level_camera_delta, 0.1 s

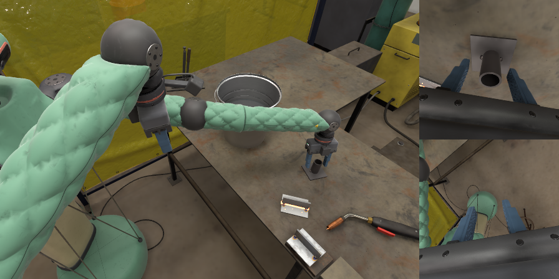R -103 389 384, 7 99 11, 28 9 -96, 45. L 436 858 680, 2 98 -20, 100 0 9, 66. Camera 1824, -1 72 70, 100 2 0

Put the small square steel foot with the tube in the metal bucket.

R500500501 L501500500500500500460
